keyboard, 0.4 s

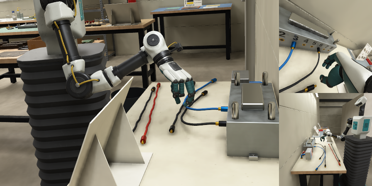R 113 404 1183, 0 100 -6, 65 -5 -75, 27, tips 15 26 124, 24 68 125, 6 68 125, -10 40 66, -22 39 59. Base. Camera 521, -3 29 96, 100 9 0

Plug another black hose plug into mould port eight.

> a25 f4 w19 k4 q22 j2 x1
